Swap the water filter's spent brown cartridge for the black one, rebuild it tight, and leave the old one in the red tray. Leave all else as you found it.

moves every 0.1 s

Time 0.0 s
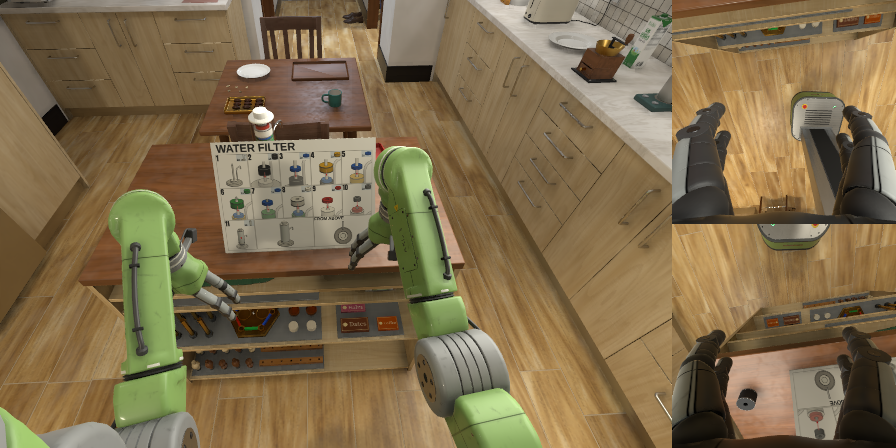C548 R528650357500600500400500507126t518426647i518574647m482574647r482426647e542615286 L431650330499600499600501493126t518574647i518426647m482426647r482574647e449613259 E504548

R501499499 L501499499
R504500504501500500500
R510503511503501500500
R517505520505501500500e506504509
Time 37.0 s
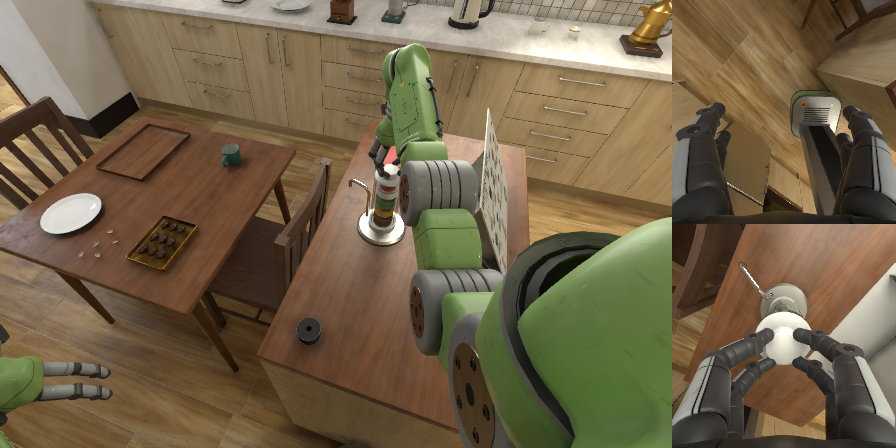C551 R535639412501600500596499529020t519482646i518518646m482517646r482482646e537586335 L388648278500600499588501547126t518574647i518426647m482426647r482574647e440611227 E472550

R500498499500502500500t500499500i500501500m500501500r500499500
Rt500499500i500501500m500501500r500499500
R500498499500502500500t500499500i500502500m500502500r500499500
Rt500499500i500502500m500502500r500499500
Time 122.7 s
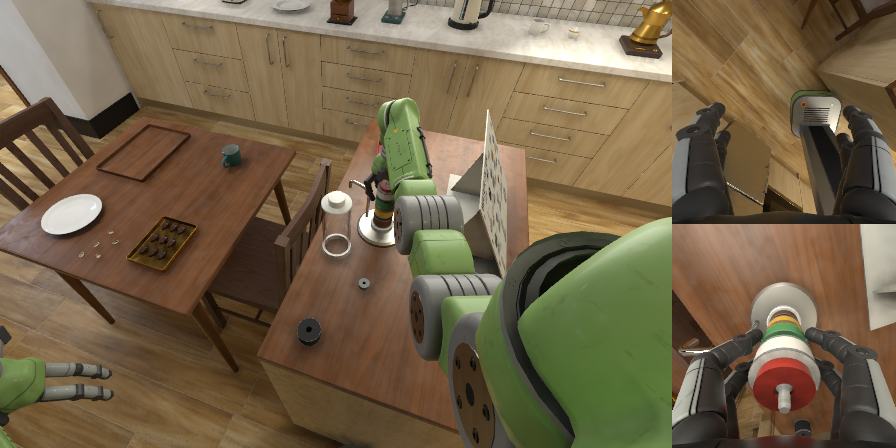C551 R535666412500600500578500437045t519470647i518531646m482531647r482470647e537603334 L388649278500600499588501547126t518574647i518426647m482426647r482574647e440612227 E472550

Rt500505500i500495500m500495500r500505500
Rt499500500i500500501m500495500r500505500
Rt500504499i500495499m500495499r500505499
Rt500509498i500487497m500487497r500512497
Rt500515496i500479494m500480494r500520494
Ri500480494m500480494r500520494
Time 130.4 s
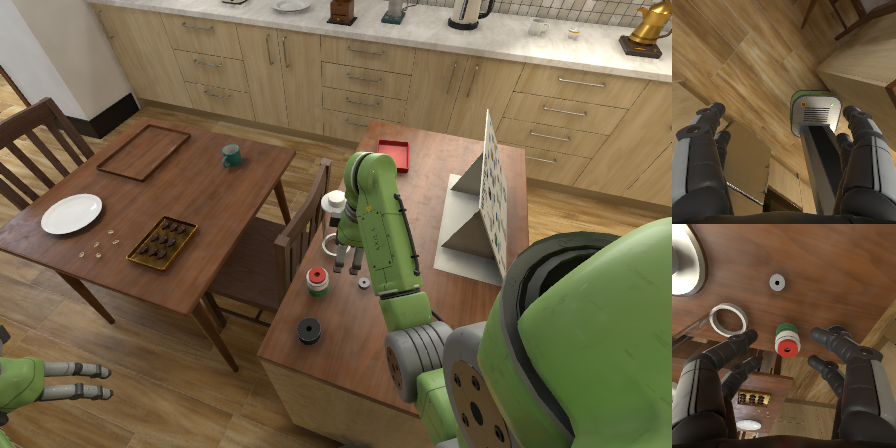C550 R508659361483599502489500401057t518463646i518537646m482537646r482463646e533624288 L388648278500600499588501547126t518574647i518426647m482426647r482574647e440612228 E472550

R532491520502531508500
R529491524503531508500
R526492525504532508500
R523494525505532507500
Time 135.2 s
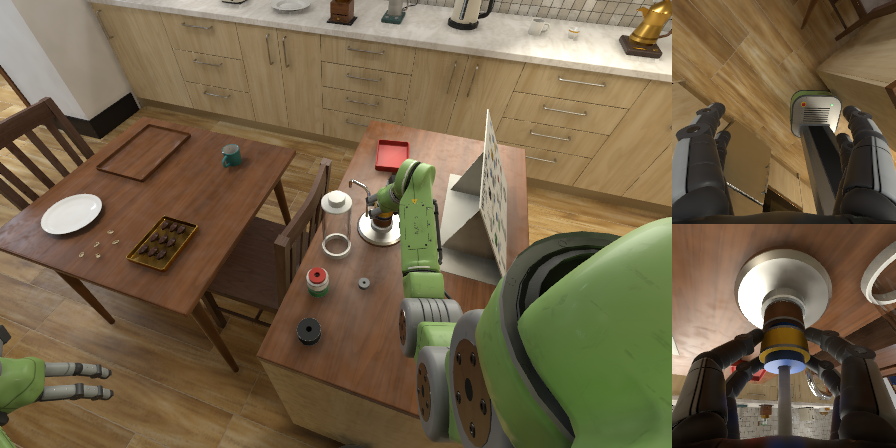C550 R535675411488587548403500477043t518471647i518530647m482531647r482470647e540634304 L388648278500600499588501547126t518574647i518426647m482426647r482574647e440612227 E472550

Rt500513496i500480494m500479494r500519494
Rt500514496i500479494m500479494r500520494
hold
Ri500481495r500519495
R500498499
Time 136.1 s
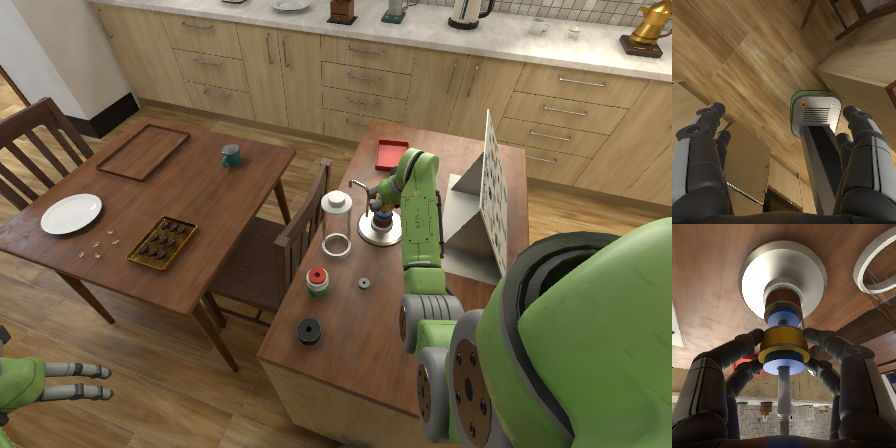C551 R535666410488587549403500477040t519472646i518528646m482529646r482471646e540633305 L388648278500600499588501547126t518574647i518426647m482426647r482574647e440612227 E472550

R500461496
R501461496
R501460497
R501460497
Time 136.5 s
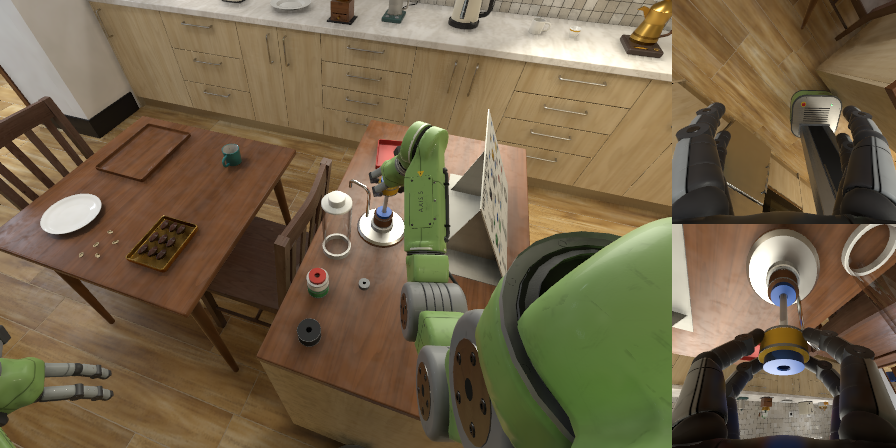C551 R535650410488587548403500477040t519472646i518528646m482529646r482471646e540628308 L388648277500600499588501547126t518574647i518426647m482426647r482574647e440612226 E472550

R501462497
R500467496
R493473491
R484478485
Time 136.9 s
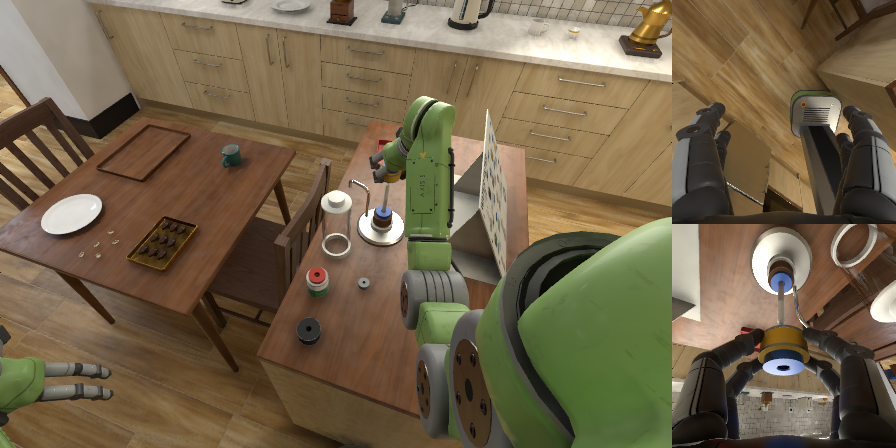C550 R534638408488587549403500477040t519472646i518528646m482529646r482471646e540624312 L388648278500600499588501547126t518574647i518426647m482426647r482574647e440612227 E472550

R474481477
R467482471499500500500
R465485466499501500500
R466488464
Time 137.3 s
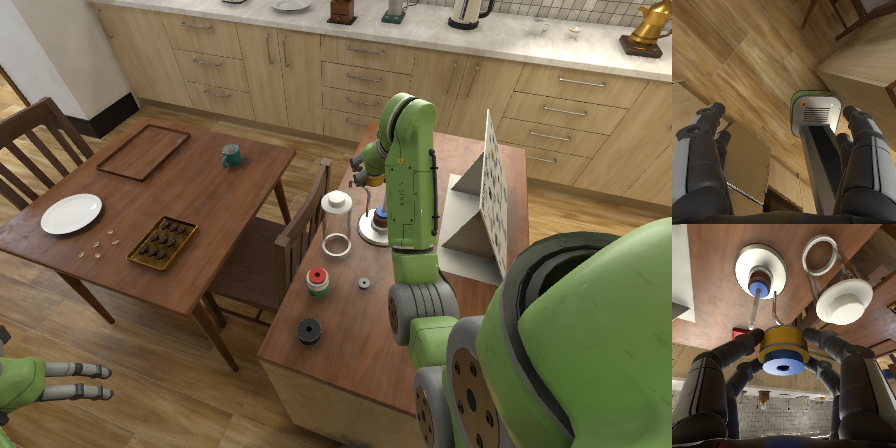C551 R521631396489587549402500478040t519472646i518528646m482528646r482471646e535624306 L388649278500600499588501547126t518574647i518426647m482426647r482574647e440612227 E472550

R465495463498500500500
R465501463
R466508464498501500500
R468513465
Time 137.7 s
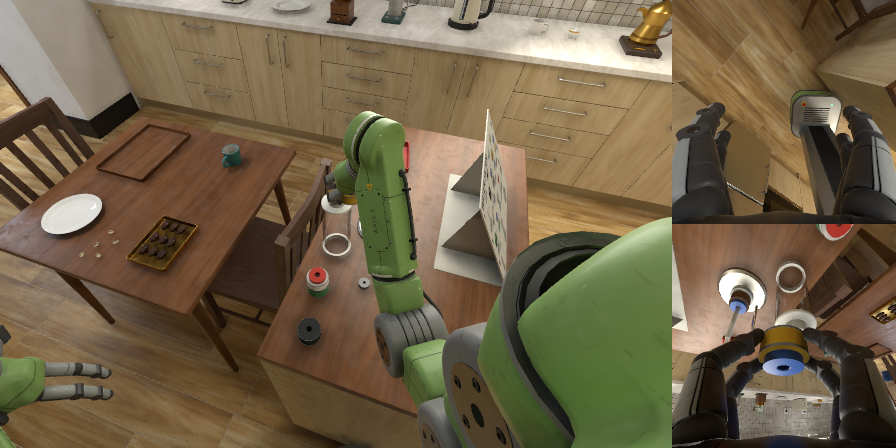C550 R507632381490587547402500479040t519472646i518528646m482528646r482471646e530627297 L388648278500600499588501547126t518574647i518426647m482426647r482574647e440612227 E472550

R470519467
R472525468498500499500
R476531471
R480536473
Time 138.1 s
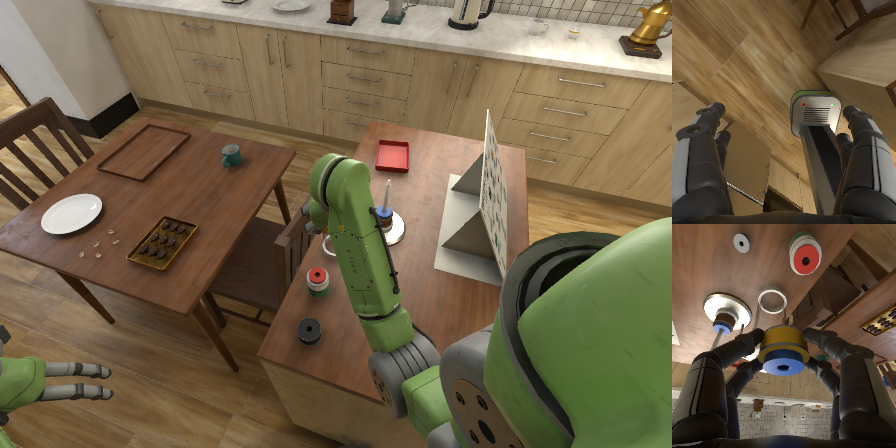C550 R496644369491588546402501479040t519472646i518528646m482528646r482471646e528633286 L388649278500600499588501547126t518574647i518426647m482426647r482574647e440612228 E472550

R483540476499500501500
R486542480499501501500
R489542484
R492541487499500500500
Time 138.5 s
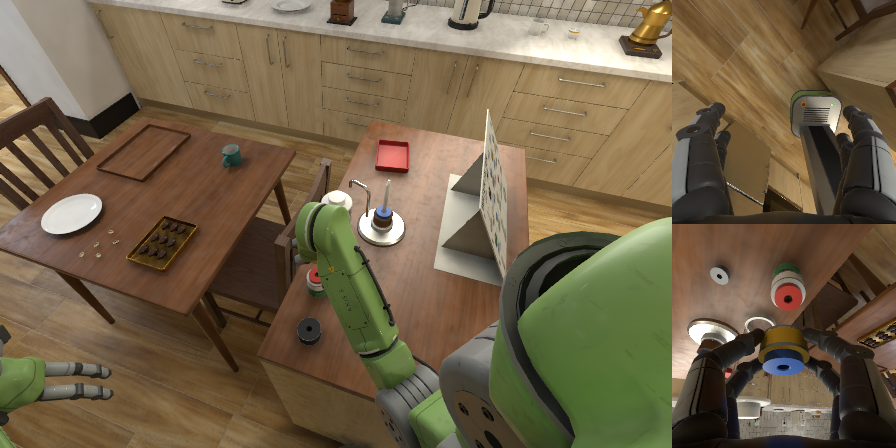C550 R490661361491589545402500480040t519472646i518528646m482528646r482471646e531641276 L388649278500600499588501547126t518574647i518426647m482426647r482574647e440612228 E472550

R495533490
R498523494
R500511496
hold
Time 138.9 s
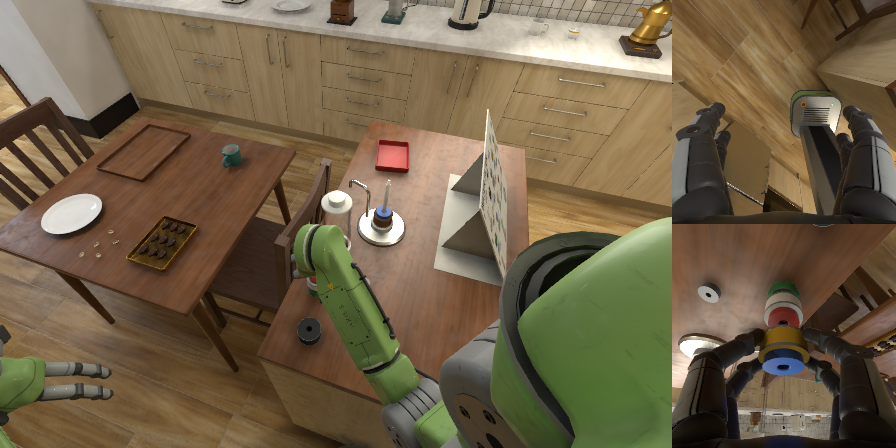C550 R489670359491589545402500480040t519472646i518528646m482528646r482471646e533643271 L388649278500600499588501547126t518574647i518426647m482426647r482574647e440612228 E472550

hold
hold
R500506499m501482495r501519494
R500512499
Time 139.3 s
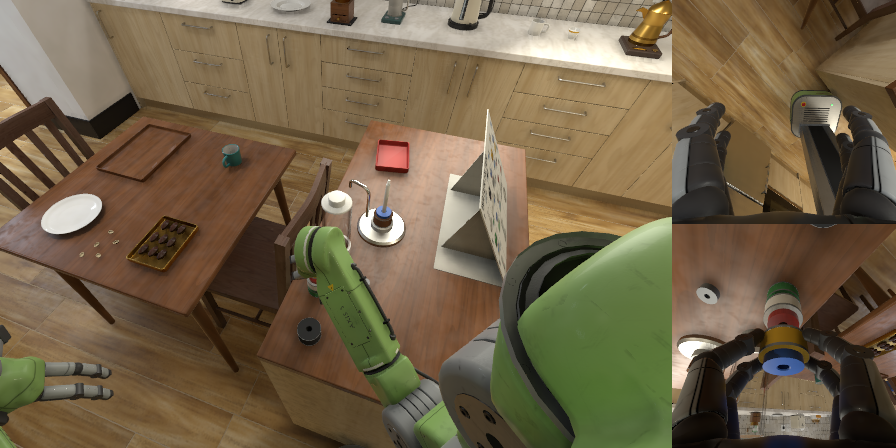C550 R488672359491589544402500480040t519472646i518528646m482528646r482471646e534643271 L388649278500600499588501547126t518574647i518426647m482426647r482574647e440612228 E472550

R500513499
R500509499
R500506499
R500505499
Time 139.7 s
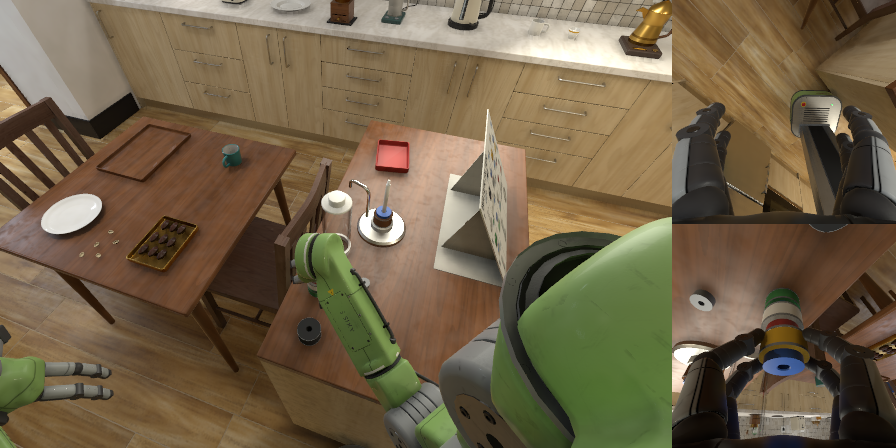C550 R488676359491589544402500480040t519472646i518528646m482528646r482471646e534644270 L388649278500600499588501547126t518574647i518426647m482426647r482574647e440612228 E472550

hold
R501500499
R501499499
hold
Rt499510497i501486496m501486497r501514496
Rt500503499i500495499m500495499r500505499
Rt500499500i500501500m500501500r500499500
Rt500499500i500501500m500501500r500499500
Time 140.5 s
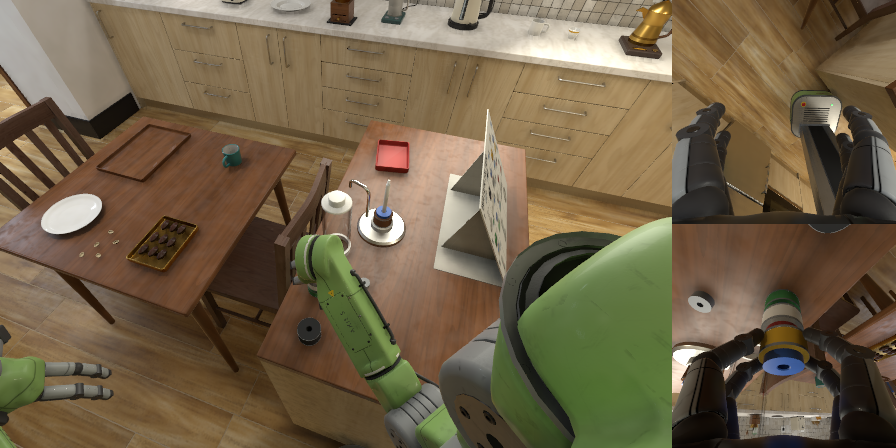C550 R488676359491589544402500480043t519471646i518529646m482530646r482470646e535644270 L388649278500600499588501547126t518574647i518426647m482426647r482574647e440612228 E472550

Rt500498500i500502500m500502500r500499500
Rt500498500i500502500m500502500r500498500
Rt500494500i500506500m500506500r500494500
Rt500494500i500507500m500506500r500493500
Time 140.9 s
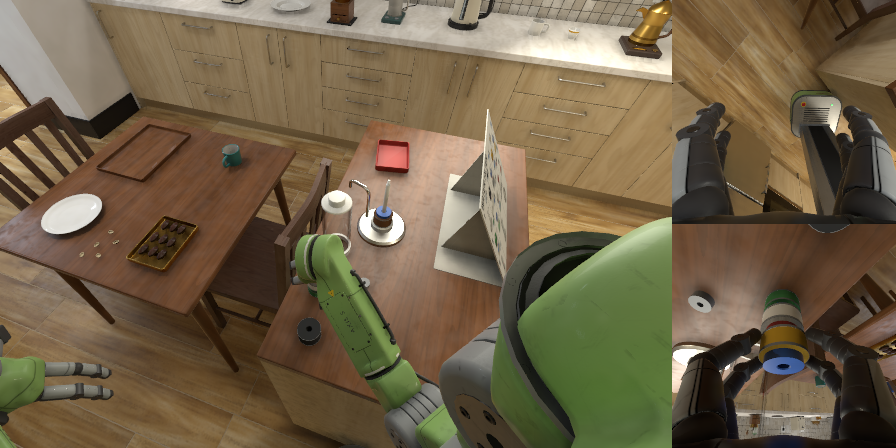C550 R488676359491589544402500480051t519466646i518533646m482534646r482466646e534644270 L388649278500600499588501547126t518574647i518426647m482426647r482574647e440612228 E472550

Ri500505500r500495500
Rr500498500
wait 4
R501500500
hold
hold
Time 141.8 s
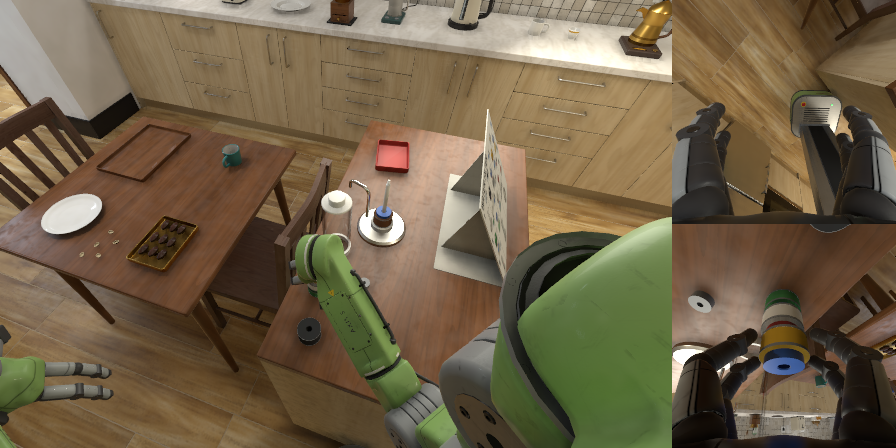C550 R488677359491589544402500480057t519463646i518537646m482537646r482463646e534644270 L388649278500600499588501547126t518574647i518426647m482426647r482574647e440612228 E472550

hold
R501489494t500499500i500501500m500501500r500499500
R502479489
R503475486499500500500
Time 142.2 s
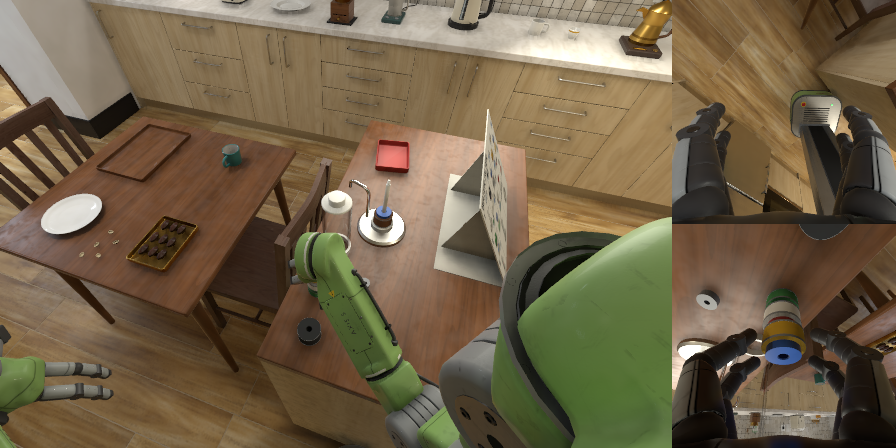C550 R489671356491589545402500480058t519463646i518537646m482537646r482462646e535644269 L388649278500600499588501547126t518574647i518426647m482426647r482574647e440612228 E472550

R505476487497500499500
R513477495493501498500
R523478506489501498500
R535480517486501498500
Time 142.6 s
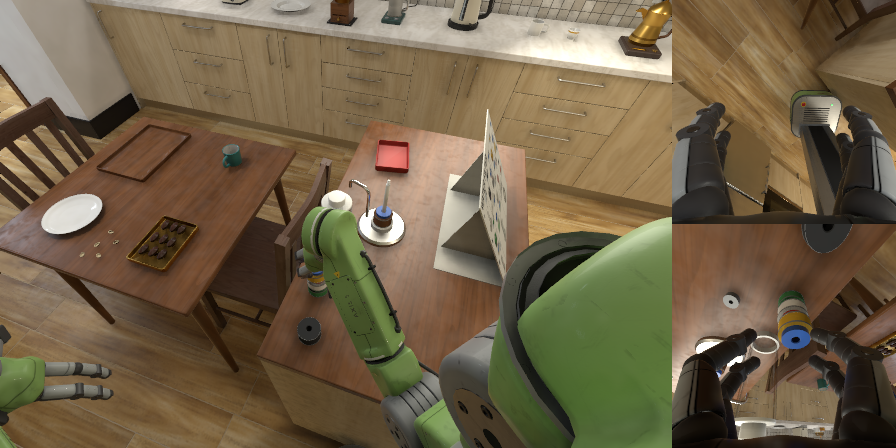C550 R495662356493594535402500481059t519462646i518537646m482538646r482462646e533641274 L388649278500600499588501547126t518574647i518426647m482426647r482574647e440612228 E472550

R545484524485501497500
R552491527487501497500
R553497527491501498500
R551502529497501499500
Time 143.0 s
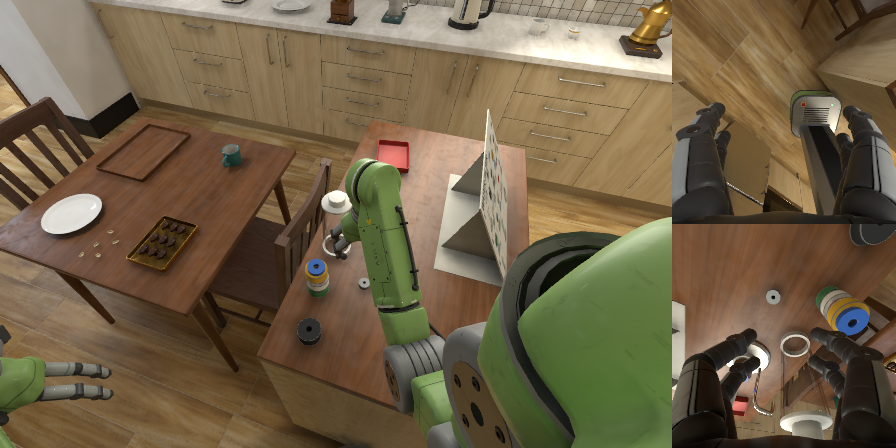C551 R516659366496598519402499482059t519462646i518537646m482538646r482462646e533633286 L388649278500600499588501547126t518574647i518426647m482426647r482574647e440612227 E472550

R546504533503501500500
R540505538509501500500
R534503542513502501500
R528502542516502502500
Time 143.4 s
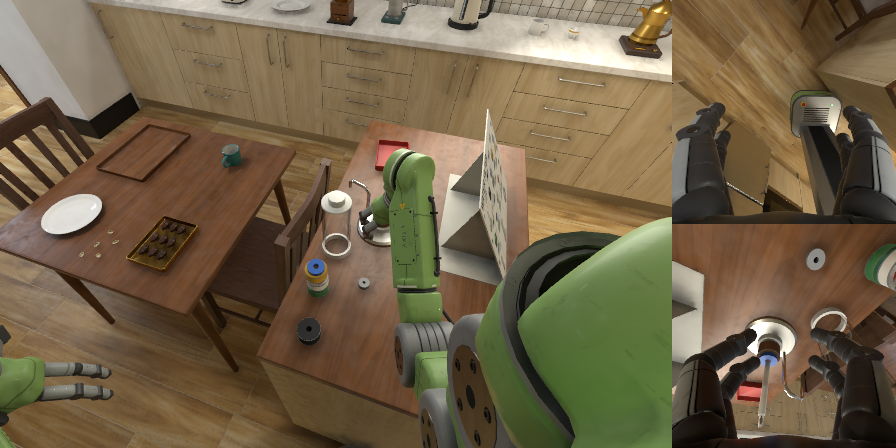C550 R532661383494595531401500483059t519462646i518537646m482538646r482462646e537634294 L388648278500600499588501547126t518574647i518426647m482426647r482574647e440612227 E472550

R522501540518501502500
R515500532516501502500
R510498522512501502500
R505498511507500501500
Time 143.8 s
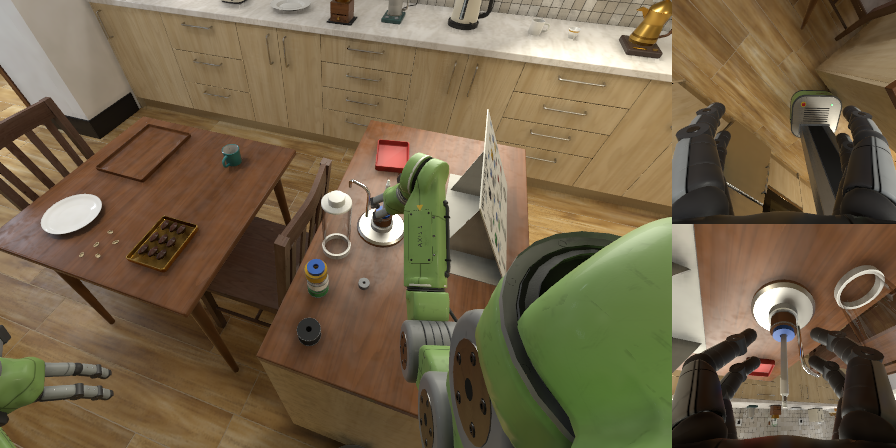C551 R538661396492588548401499484059t519462646i518537646m482538646r482462646e540637296 L388648278500600499588501547126t518574647i518426647m482426647r482574647e440612227 E472550

R501498503504500500500
hold
hold
hold
hold
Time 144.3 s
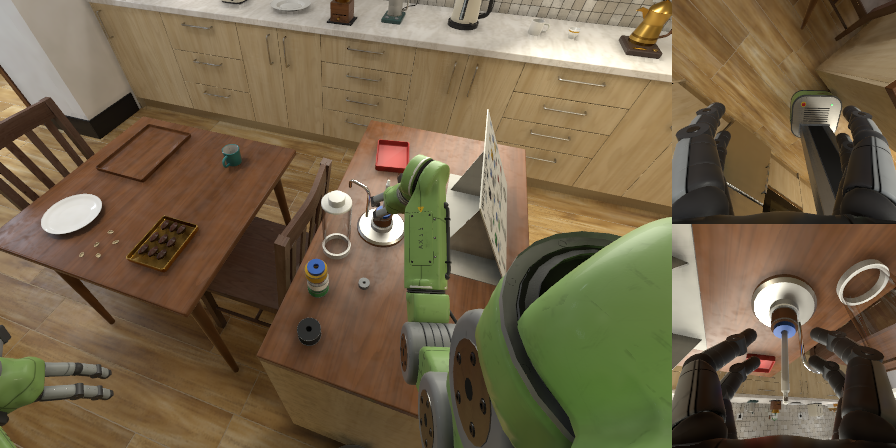C550 R537661397492587549401500484059t519462646i518537646m482538646r482462646e540637295 L388648278500600499588501547126t518574647i518426647m482426647r482574647e440612227 E472550

hold
R500500499
hold
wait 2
R498507504
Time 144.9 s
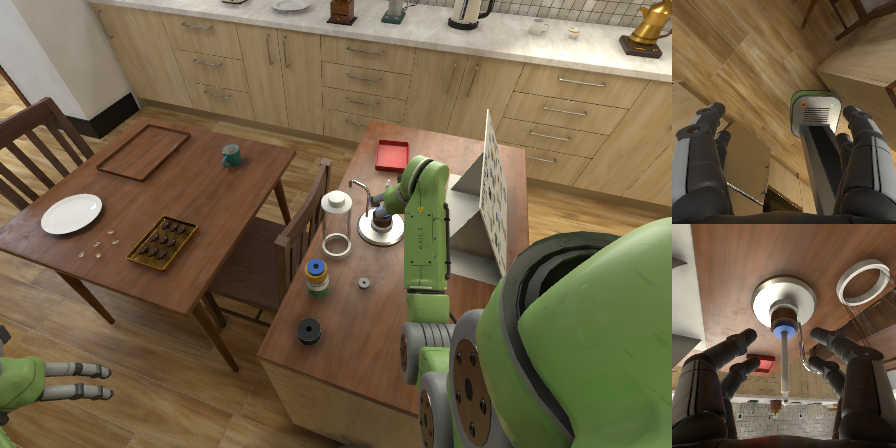C550 R537661397492587549401500484059t519462646i518537646m482538646r482462646e540637295 L388648278500600499588501547126t518574647i518426647m482426647r482574647e440612227 E472550

R497517511
R497526517
R498530520
R499532519
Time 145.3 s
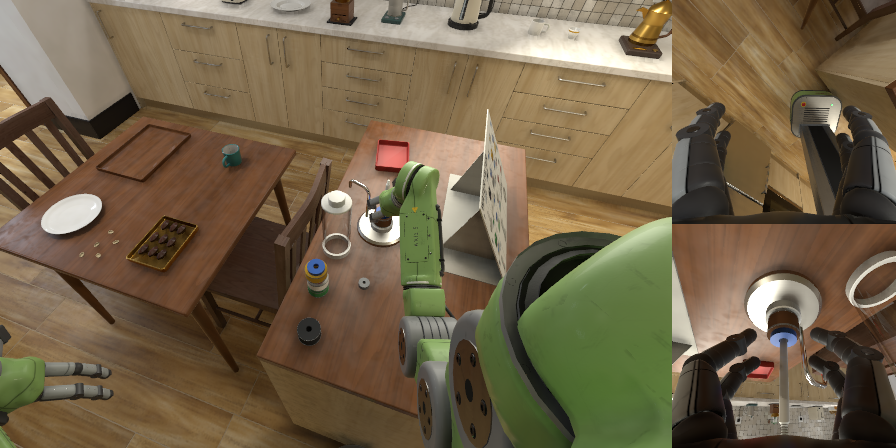C550 R536671403492587549401500484059t519462646i518537646m482538646r482462646e539637299 L388648278500600499588501547126t518574647i518426647m482426647r482574647e440612227 E472550

R499530516
R499524512
R498517508
R498512505
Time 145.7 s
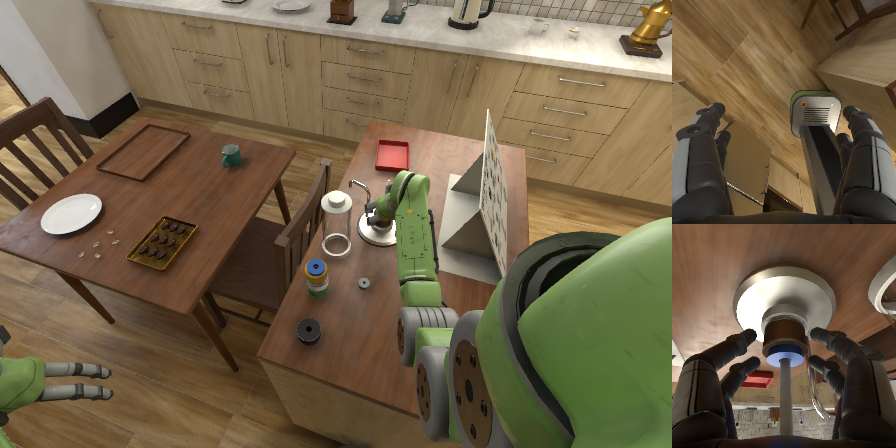C551 R535682409492587549401500484059t519462646i518537646m482538646r482462646e539637302 L388648278500600499588501547126t518574647i518426647m482426647r482574647e440612227 E472550

R499509504
R500506502
hold
hold
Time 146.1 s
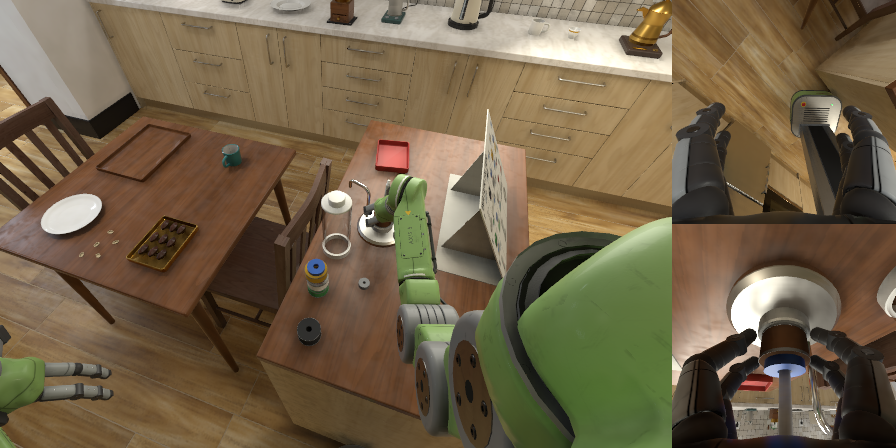C551 R535685411492587549401500484059t519462646i518537646m482538646r482462646e539637303 L388648278500600499588501547126t518574647i518426647m482426647r482574647e440612227 E472550

hold
hold
hold
R500498499
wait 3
R500498499t500505500i500495500m500495500r500505500
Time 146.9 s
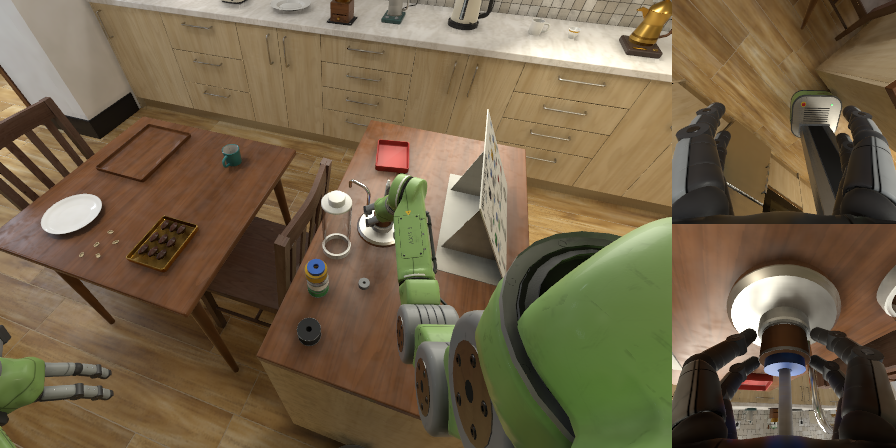C551 R535685411492587549401500484059t519462646i518537646m482538646r482462646e539637303 L388648278500600499588501547126t518574647i518426647m482426647r482574647e440612227 E472550

R500497499
hold
Rt500505500i500495500m500495500r500504500
Ri500495500r500504500
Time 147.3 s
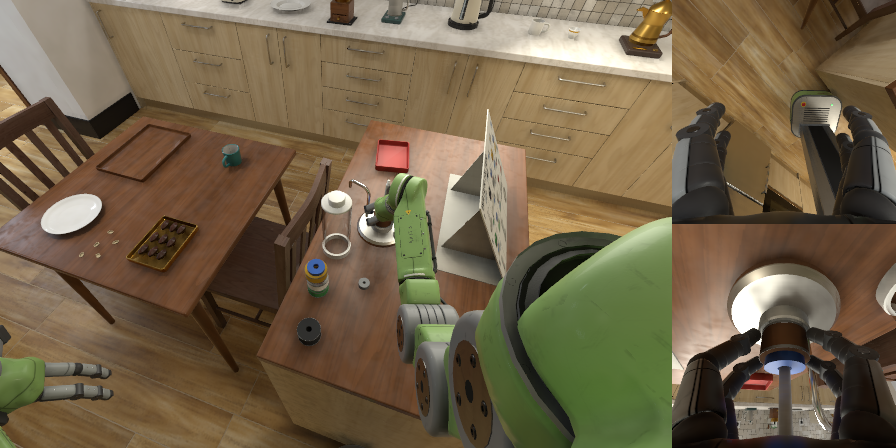C550 R535684411492587549401500484048t519468646i518532646m482533646r482467646e539637303 L388648278500600499588501547126t518574647i518426647m482426647r482574647e440612227 E472550

Rt500504500m500496500r500504500
Rt499500500i500501500m500500501r500500501
Rt500505499i500493499m500493499r500507499
Rt500510497i500485496m500485496r500515496
Rt500514496i500478494m500479494r500521494
Ri500480494
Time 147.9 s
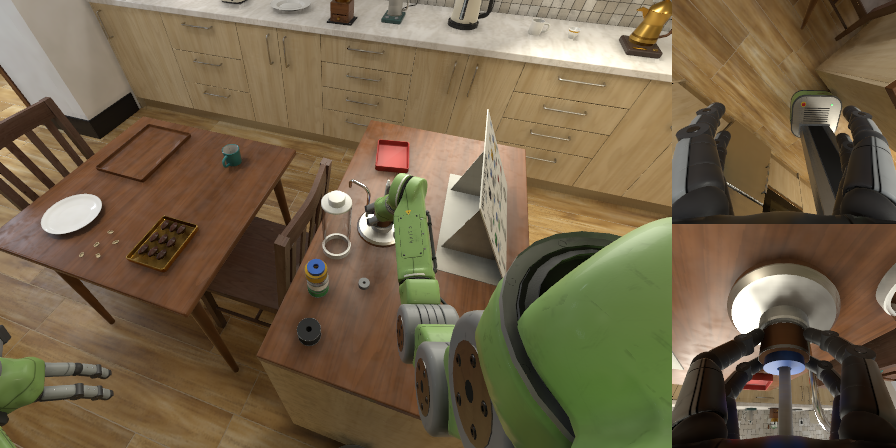C550 R535684411492587549401500484041t519472646i518529646m482529646r482470646e539637303 L388648278500600499588501547126t518574647i518426647m482426647r482574647e440612227 E472550

Rr500519495
R500497499i500481495m500482495
R499489499
R498479499
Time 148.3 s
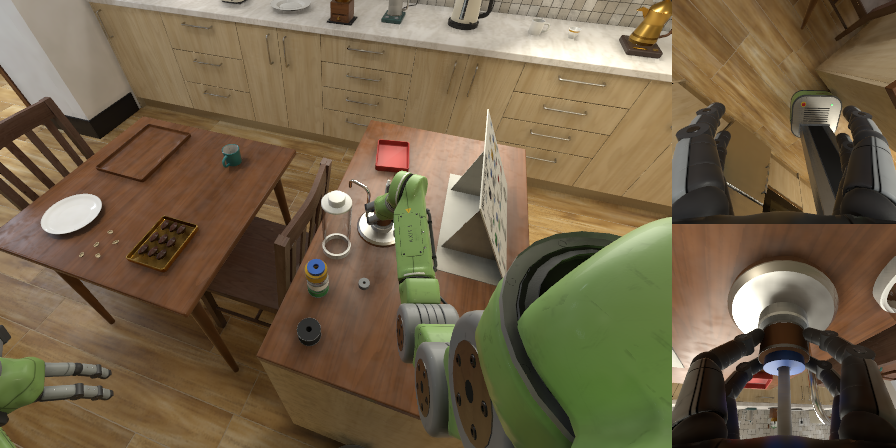C551 R535682411492587549401500484041t519472646i518529646m482529646r482471646e539636303 L388648278500600499588501547126t518574647i518426647m482426647r482574647e440612227 E472550

R499470498
R499465498
R500462499
R499462500
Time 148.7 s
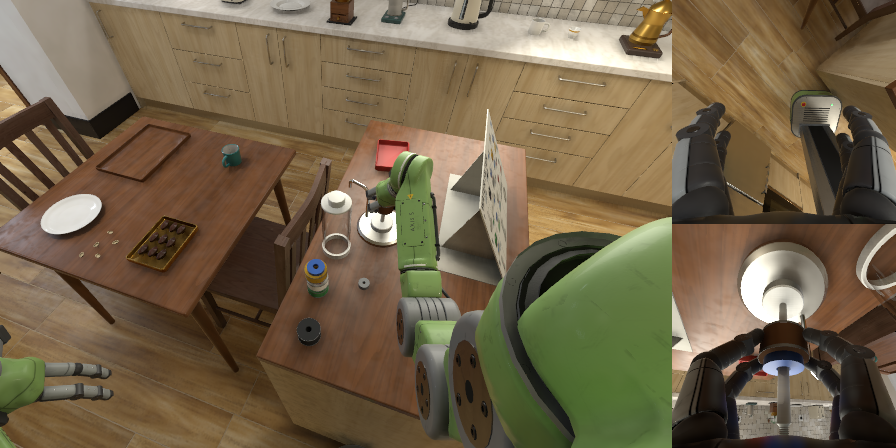C551 R535667411492587549401500484041t519472646i518528646m482528646r482471646e539634305 L388648278500600499588501547126t518574647i518426647m482426647r482574647e440612227 E472550

R500463500
R501464500
R500464500
R499463499
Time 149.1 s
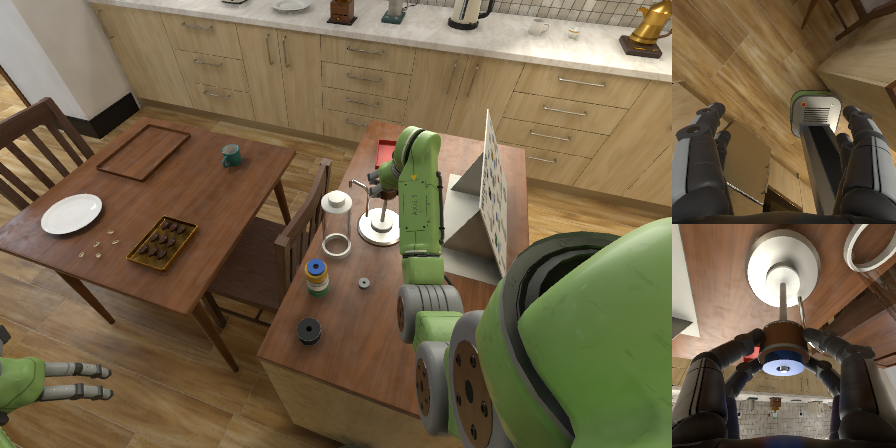C550 R535653411492587549401500484040t519472646i518528646m482528646r482471646e539630309 L388648278500600499588501547126t518574647i518426647m482426647r482574647e440612227 E472550

R500462499
R500463499
R501469497500501500500
R502477492499503500500
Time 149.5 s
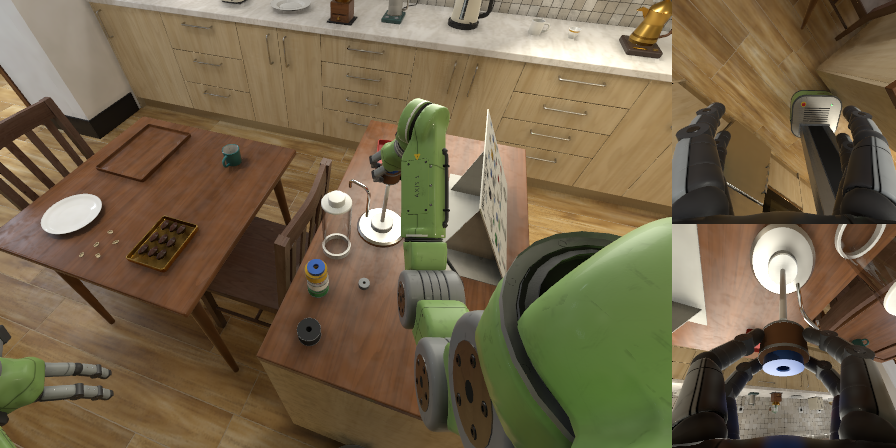C551 R535639410493587550401500485040t519472646i518528646m482528646r482471646e539625313 L388649278500600499588501547126t518574647i518426647m482426647r482574647e440612227 E472550

R504485484499507500500
R507491477500510500500
R510501471500513500500
R512511469499515500500
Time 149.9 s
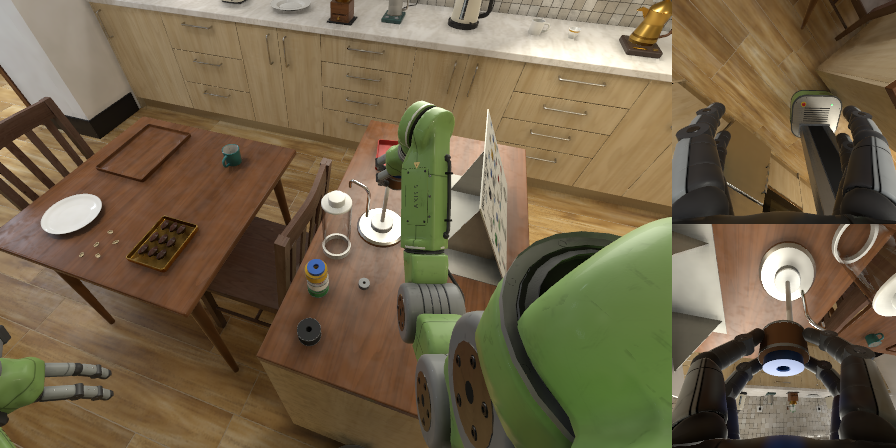C551 R539638401500587550400500501040t519472646i518528646m482528646r482471646e539627308 L388648278500600499588501547126t518574647i518426647m482426647r482574647e440612227 E472550

R510519471498517500500
R508524475499519500500
R506526479499520500500
R505526482499519500500
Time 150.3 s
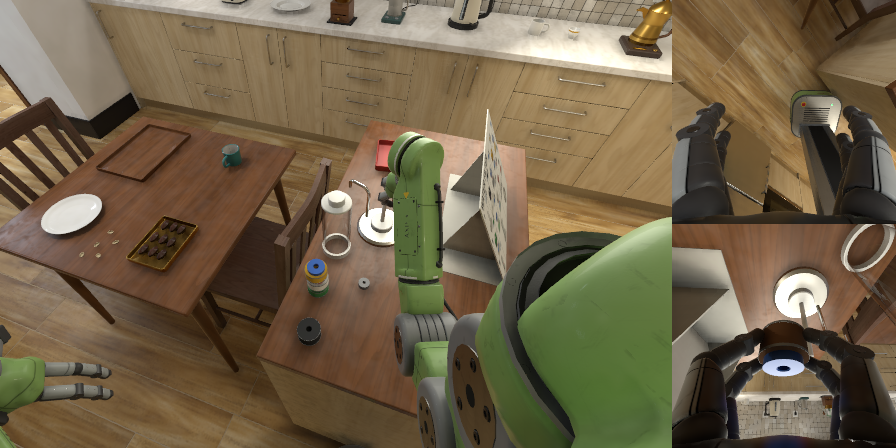C550 R542648391513587547404499528040t519472646i518528646m482528646r482471646e537634298 L388648278500600499588501547126t518574647i518426647m482426647r482574647e440612227 E472550

R505526483499519500500
R505527482499519500500
R505527483499519500500
R504528485499518500500
